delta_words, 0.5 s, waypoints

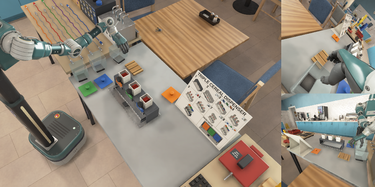R -134 1167 1248, 0 100 0, 81 0 -58, 63, tips 15 9 124, 21 84 125, 4 89 125, -13 91 122, -27 92 108. Base. Camera 1320, 0 82 58, 100 0 0

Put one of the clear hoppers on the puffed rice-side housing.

R right 1 down 53 close 30t500513500i500484500m500484500r500478500l500478501 B500500500
